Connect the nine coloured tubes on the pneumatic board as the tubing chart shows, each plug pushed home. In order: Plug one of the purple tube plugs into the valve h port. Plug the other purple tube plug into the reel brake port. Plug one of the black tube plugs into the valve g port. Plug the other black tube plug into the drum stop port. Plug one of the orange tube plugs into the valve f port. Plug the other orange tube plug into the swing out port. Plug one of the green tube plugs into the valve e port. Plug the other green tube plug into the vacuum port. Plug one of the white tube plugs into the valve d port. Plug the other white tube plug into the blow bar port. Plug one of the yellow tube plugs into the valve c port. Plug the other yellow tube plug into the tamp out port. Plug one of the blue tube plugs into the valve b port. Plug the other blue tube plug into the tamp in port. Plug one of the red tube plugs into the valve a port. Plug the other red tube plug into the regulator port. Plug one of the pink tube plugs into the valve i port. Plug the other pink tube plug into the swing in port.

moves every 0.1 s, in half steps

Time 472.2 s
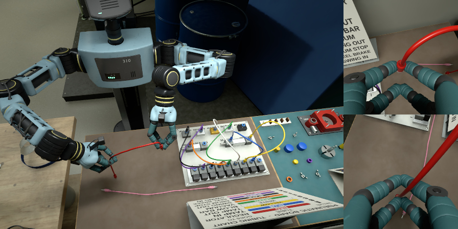C555 R450680321551585513537492407000t519496631i519505633m481505633r481495633e365640366 L498655329495579439400501509005t518511630i519489630m481495630r481504630e557636408

R505530548494494519500 L485482605525508496500
R504534552495492520500 L482480614527510495500
R505536554494492521500 L481480618529510494500
R504536555495492523500 L481480618529510494500
R505536554495492523500e514484499 L481478618529510494500e498474514
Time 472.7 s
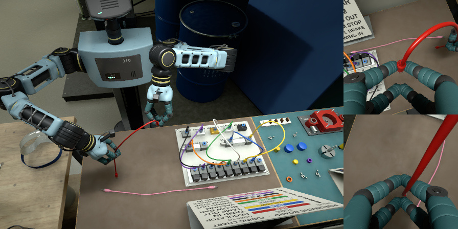C555 R451687331538592511542494410000t519496631i519505633m481505633r481495633e365638366 L494651351494588453401502516005t518511631i519489630m481495630r481504630e558633412

R504536555495492523500 L481480618529510494500
R505536554495492520500 L481480618529510494500
R505538556495492520500 L481480618532510494500
R505538554495492520500 L481480615531512496500
R505534551495492520500 L483482607529510494500
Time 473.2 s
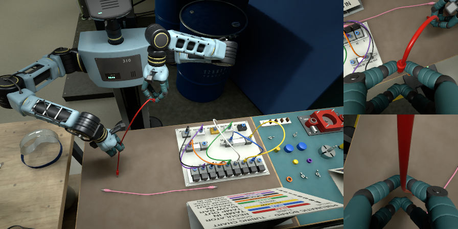C555 R452695342524597509548497412000t519496631i519505633m481505633r481495633e368636366 L490648374494596472403501523005t518511631i519489630m481495630r481504630e557629414

R503530544497492519500 L484484594525510496500e493472513
R503522535498494514500 L489486574520506496500e495470517
R501516525499496510500t500524484i500461470m500462470r500539470 L491490554515504498500e497474519
Rt500515490i500472480m500472480r500528480 L494494533t501477487i500533478
Rt500497498i500496494m500497494r500504494 L495498517506502500500
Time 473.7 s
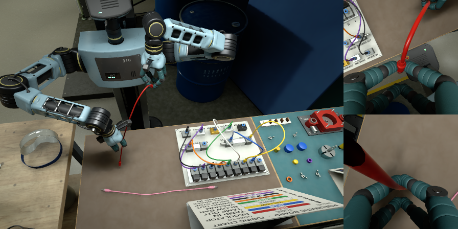C555 R452700348514599508551500414000t519495631i519505633m481505633r481495633e372635365 L488645389496599484404500527005t518511630i519489630m481495630r481504630e557624417

Rt500484500i500515498m500515498r500485498
Rt500484500i500518499m500517499r500483499 L497498503
Rt500488501
hold
Rr500497500
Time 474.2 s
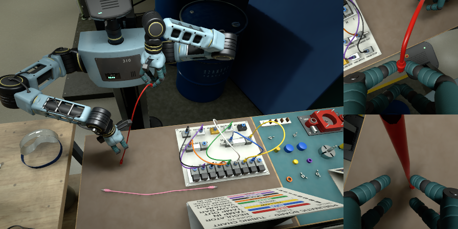C555 R452700348514599509551500414027t519478631i519521631m481521631r481479631e372635365 L488645389495599485404500528005t519510630i519489630m481495630r481504630e557623417

hold
R494496497
R488494492
R478488483
R469482474t500505500i500496500m500495500r500505500
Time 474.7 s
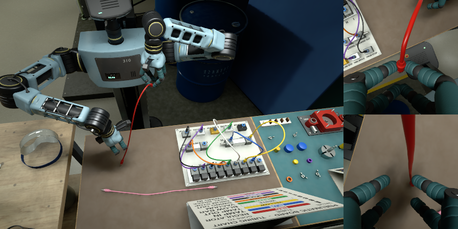C555 R451699347514599509551500414028t519478631i519522631m481522631r481478631e371635365 L488645389495599485404500528005t519510630i519489630m481495630r481504630e556623417

R463476469499500501500e482492508
R465474468497502503500i500496500
R479470475496506504500t500503499i500497499m500497499r500504499
R494468486495510509500t500506498i500491497m500491497r500509497
R507468498493510510500t500499500i500499500m500500501r500501500
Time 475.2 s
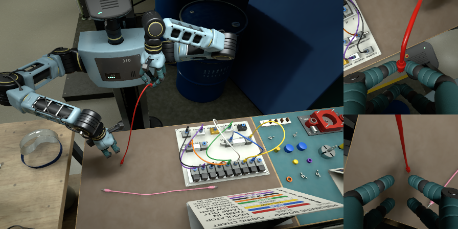C555 R445694341512599507549500413015t519485630i519516630m481515630r481485630e368633367 L488645389495599485404500528005t519510630i519489630m481495630r481504630e557623417

R514474505495510509500t500498501i500501501m500502501r500498501
R512484508496506507500i500503502 Li501532479
hold
hold
R499498501
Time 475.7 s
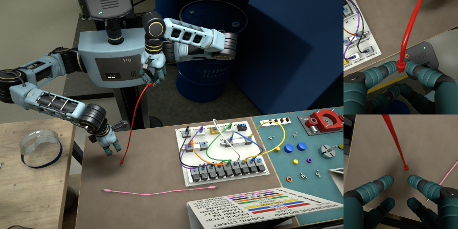C555 R447691342508600504545500411018t519483631i519517631m481517631r481484631e372630367 L488645389495599485404500528005t519510630i519489630m481495630r481504630e556623417

hold
hold
hold
hold
R500500503
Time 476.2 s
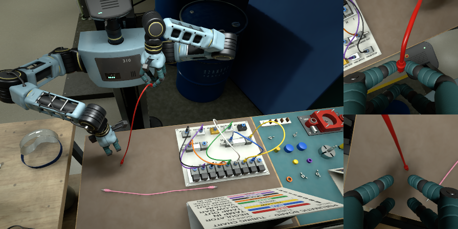C555 R447690342508600504545500411018t519483631i519517631m481517631r481483631e372630367 L488645389495599485404500528005t519510630i519489630m481495630r481504630e557623417

Lt499477487i501532479
Li501532479
Lt500477487i501532479
Li501532479
Li501532479
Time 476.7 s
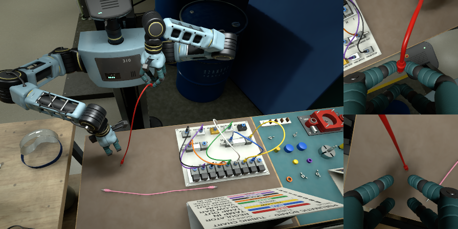C555 R447691342508600504545500411018t519483631i519517631m481517631r481483631e372630367 L488645389495599485404500528005t518510630i519489630m481495630r481504630e557623417

Li501532479
Li501532479
Li501532479
Li501532479
Li501532479
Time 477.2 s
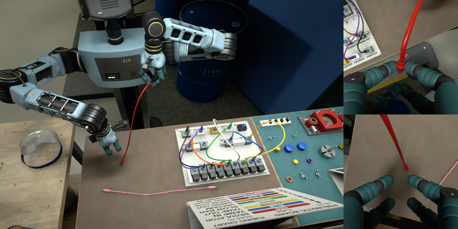C555 R447691342508600504545500411018t519483631i519517631m481517631r481483631e372630367 L488645389495599485404500528005t518510630i519489630m481495630r481504630e557623417

Li501532479
Li501532479
Li501532479
R499504499501496499500 Li501532479
R497518492503488497500 Li501532479
R496540480504474496500 Li501532479
R493566466504456493500 Li501532479
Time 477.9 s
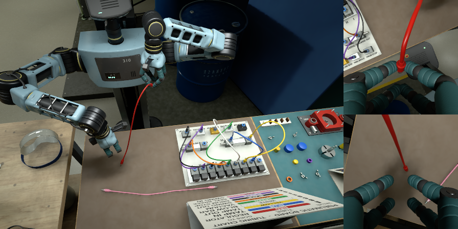C555 R447693340508599506550501414018t519483631i519517631m481517631r481483631e372632366 L488645389495599485404500528005t518510630i519489630m481495630r481504630e557623417

R491588462505448491500e510556480 Li501532479
R493598466505448491500e512558481 Li501532479
R495592476503460494500e514550485 Li502532479
R500574489501476496500 Li502532479
R500550497500488497500 Li502532479
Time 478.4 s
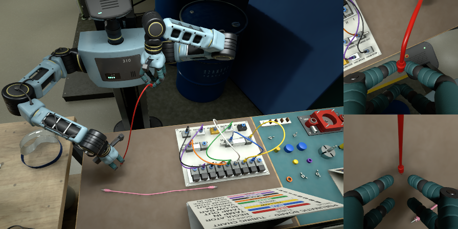C555 R446711334510599512574501433018t519483631i519517631m481517631r481483631e374643363 L488645389495599485404500528005t518510630i519489630m481495630r481504630e557623417

R501526501 Li502532479
Li502532479
Li502532479
Li502532479
Li502532479
R499500501 Li502532480
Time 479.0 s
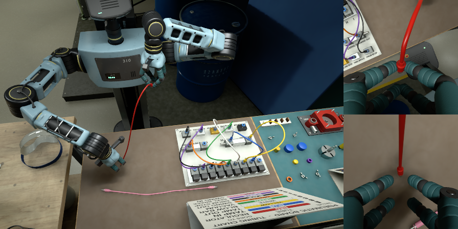C555 R447714334511599512576500434018t519483631i519517631m481517631r481483631e374644362 L488645389495599485404500528005t518510630i519489630m481495630r481504630e556623417

R499510504 Li502532480
R499526504497500500500 Li502532479
R500544506 Li502532479
R502556507497498500500 Li502532479
R502552507 Li502532479
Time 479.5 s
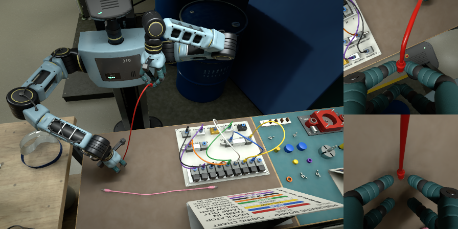C555 R447721334510599511576499435018t519483631i519517631m481517631r481483631e375647362 L488645389495599485404500528005t518510630i519489630m481495630r481504630e556623417

R505542507 Li502532479
R502526504 Li502532479
Li502532479
Li502532479
Rt500505500i500495500m500496500r500505500 Li502532479
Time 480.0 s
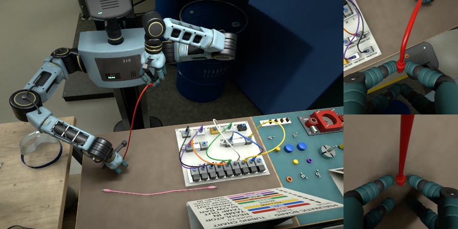C555 R448726335510599511576499435018t519483631i519517631m481517631r481484631e376650361 L488645389495599485404500528005t518510630i519489630m481495630r481504630e556623417

Li502532479
Rt500505500i500495500m500495500r500505500 Li502532479
Rt500505500i500495500m500495500r500505500 Li502532479
Rt500500499i500499500m500495500r500505500 Li502532479
Rt500500499i500500499m500495500r500505500 Li502532479
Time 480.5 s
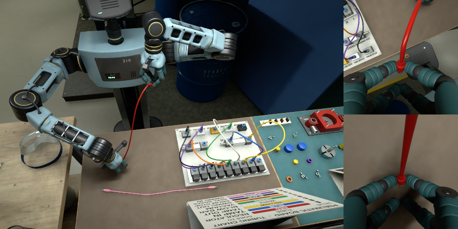C555 R447726335510599511576499435010t519488631i519514632m481510631r481491631e375650361 L488645389495599485404500528005t518510630i519489630m481495630r481504630e556623417

Rm500495500r500505500 Li502532479
Rm500495500 Li502532479
Rt500504498i500492497m500495497r500506497 Li502532479
Rt500513494i500478490m500482489r500519488 Li502532479
Rt500521489i500467481m500471479r500530478 Li502532479
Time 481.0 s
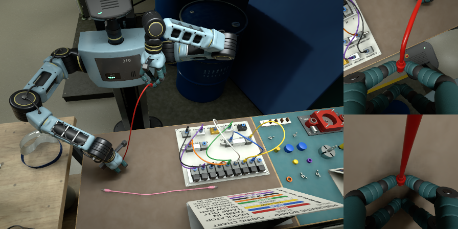C555 R447726335510599511576499435006t519489630i519511630m481506630r481495630e375650361 L488645389495599485404500528005t518510630i519489630m481495630r481504630e556623417

Rt500523487i500465477m500468476r500532475 Li502532479
Ri500466478m500469477r500531477 Li502532479
Rt500522488 Li502532479
Lt500477486i502532479
Li502532479
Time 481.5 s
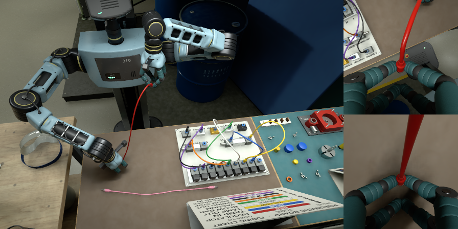C555 R447726335510599511576499435005t519490630i519511630m481505630r481496630e376650361 L488645389495599485404500528005t518510630i519489630m481495630r481504630e556623417

Li502532480
Lt500477487i502532479
Li502533479
Li502533479
Li502533479
Li502533478
R500494503 Li502533478
R500480503e501486501 Li502533478
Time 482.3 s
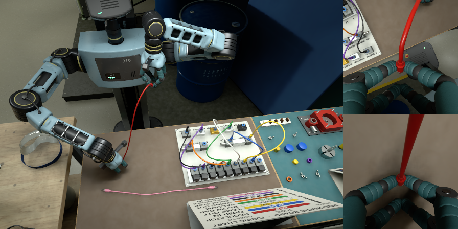C555 R447725335510599511576499435005t519490629i519511630m481505630r481496630e376650361 L488645389495599485404500528005t518510630i519489630m481495630r481504630e556623417

R499458501500502500500e497478503 L501500496497500500500i502533478
R497432500e492468506 L502502483494498500500i502533478
R496412496501506496500e485466508 L505506459490496502500i502533478
R494404492504512490500e481464509 L510512427482492502500i502533478
R491404483506522484500 L515518400475490504500i502533478
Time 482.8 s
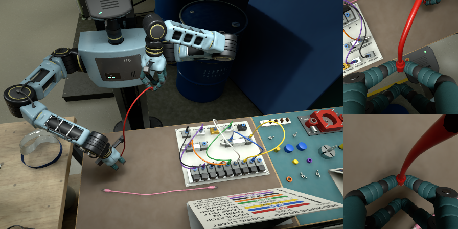C555 R447713334513599511574498433005t519490629i519511630m481505630r481496630e373644363 L489646383495598481403500526005t518510630i519489630m481495630r481504630e557625416

R486408477508532480500 L519520382471488506500i502533478
R485412472510538477500 L520522372468488506500i502533478
R483416471510540474500 L521520367465488506500i502533478
R483416471512540473500 L520522366463488504500i502533478e502522486
R483416471512542473500 L520522366463488504500i502533478e501522484
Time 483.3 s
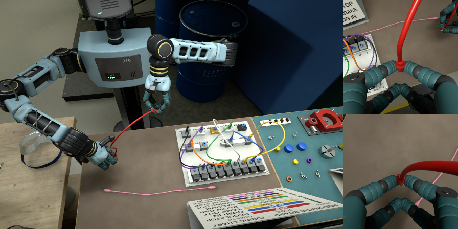C555 R445695329531594512555493417005t519490629i519511630m481505630r481496630e365640366 L493650357494592461402501518005t518510630i519489630m481495630r481504630e558630413

R483416471512542473500 L521522367463488504500i502533478e496518483
R485418470512542473500 L523522366465488506500i502533478
R486418471512542473500 L521522367465488506500i502533478
R487418472512542473500 L521520370465488506500i502533478
R487416472510542471500e472488518 L518520386469490504500i502533478
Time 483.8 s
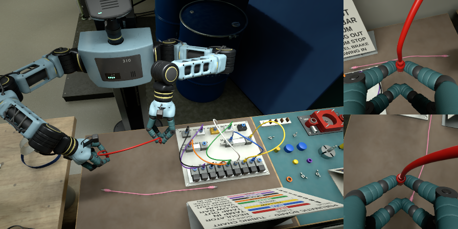C555 R443678322551586507526492404005t519490629i519511630m481505630r481496630e357639369 L498655330495581441400500509005t518510630i519489630m481495630r481504630e556634409

R487416472510542471500e475484518 L515514410475492504500i502533478
R489418474510540471500 L509510440482494502500i502533478
R490420475510540474500 L506504467i502533478
R492430479509534476500 Li502533478
R494444483508528480500 Li502533478
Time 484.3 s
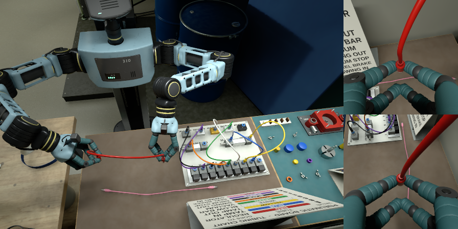C555 R441662316566575496497497400005t519490629i519511630m481505630r481496630e353636373 L500657317496574433400500505005t518510630i519489630m481495630r481504630e555636406

R495462490505518486500 Li502533478
L500498503t500478488i502533478
Li502533478
Li502533478
Li502533478
R500498503 Li502533478
Li502533478
Li502533478
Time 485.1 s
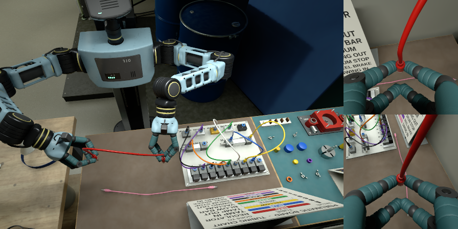C555 R440657314571570493489500401005t519490629i519511630m481505630r481496630e351636374 L500657317496573432400500505005t518510630i519489630m481495630r481504630e555636406

Li502533478
L503498503i502533478
Li502533478
Li502533478
L500500503i502533478
Li502533478
Li502533478
Li502533478
Li502533478 B499504500
